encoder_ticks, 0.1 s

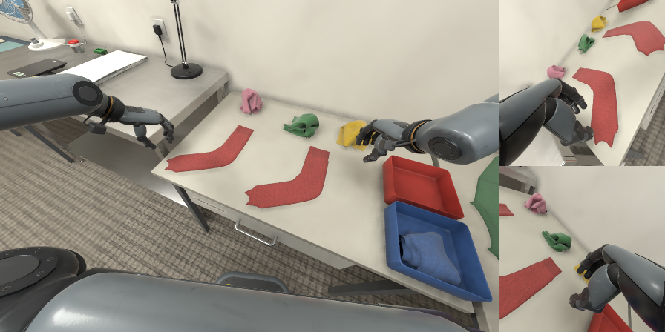R joints -8 90 17 125 -112 60 -141, 492 -287 963, 17 0 -99, 99 0 17, 41, tips 16 18 124, 26 76 125, 6 76 125, -15 76 121. L joints 44 113 -49 124 122 -41 -25, 490 334 933, 0 0 -100, -71 70 -1, 36, tips 17 -20 124, 26 -73 125, 6 -73 125, -15 -74 121. Torso joints 566. Base. Head 6 52. Camera 125 9 1314, 61 6 -79, 10 -99 0
1961,3068,2244,3473,776,2728,443,41,16,18,124,26,76,125,6,76,125,-15,76,121,2554,3332,1492,3463,3433,1583,1759,36,17,-20,124,26,-73,125,6,-73,125,-15,-74,121,566,0,0,2048,2116,2640

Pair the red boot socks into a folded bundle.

1952,3062,2256,3473,777,2730,437,41,17,18,124,26,76,125,6,76,125,-15,76,121,2555,3331,1494,3466,3427,1583,1766,36,17,-20,124,26,-73,125,6,-74,125,-15,-74,121,566,2,0,2064,2115,2639
